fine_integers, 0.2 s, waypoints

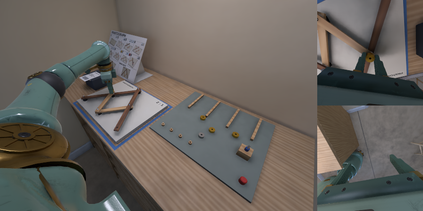R 381 -469 1098, 0 0 -100, 0 -100 0, 110. L 429 678 913, 0 0 -100, 52 85 0, 25. Base. Camera 159 59 1309, 56 53 -63, 69 -73 0
38083,-46911,109786,-31415,-2,-7,11000,42914,67828,91286,8543,30214,34,2458,0,0,0

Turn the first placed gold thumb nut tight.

38091,-46904,109785,-31415,-3,-13,11000,42976,67837,91225,14759,27709,23,1952,2,-1,-2
